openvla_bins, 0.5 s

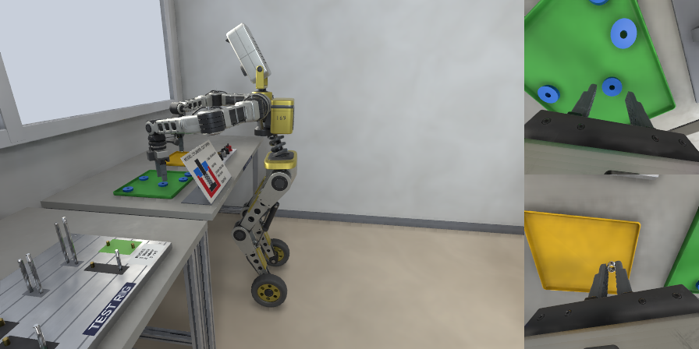R -433 -141 1448, 0 94 34, 18 33 -93, 14. L -427 6 1151, 0 94 34, 60 27 -75, 52. Base. Camera 449, 0 -94 -34

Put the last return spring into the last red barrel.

200 127 110 129 131 129 27 128 128 128 128 128 128 121 128 128 128
